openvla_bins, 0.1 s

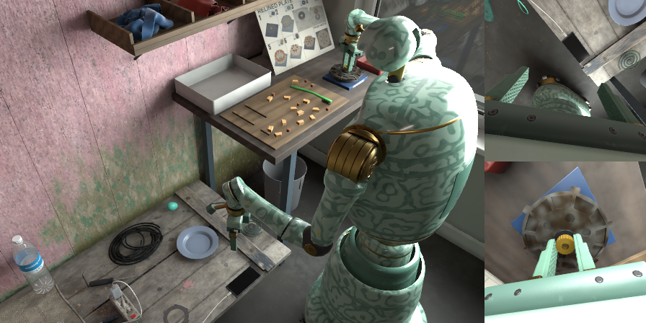R 463 -419 1788, 0 75 66, 38 61 -69, 27. L -18 250 1410, 1 75 66, 16 -65 74, 110. Base. Camera 1746, 0 -75 -66

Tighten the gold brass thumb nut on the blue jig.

128 128 128 128 128 128 98 128 128 128 128 128 128 255 128 128 128
